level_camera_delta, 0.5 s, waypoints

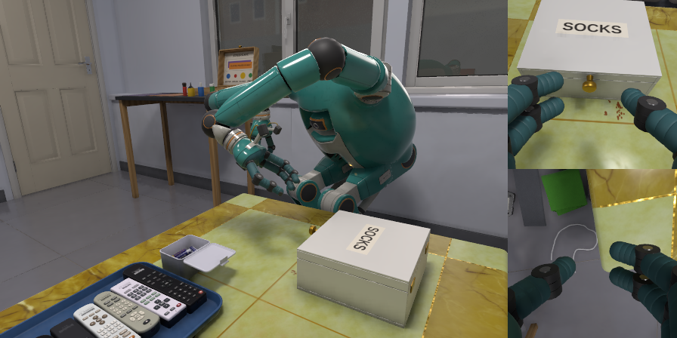R 21 286 1106, 0 100 0, -67 0 -74, 27, tips 0 -22 145, 12 22 146, -12 21 146. L 62 241 708, 68 55 -48, -57 -1 -82, 46, tips 0 32 145, 12 -31 146, -12 -31 147. Base. Camera 413, -1 27 96, 100 3 0

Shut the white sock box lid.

done
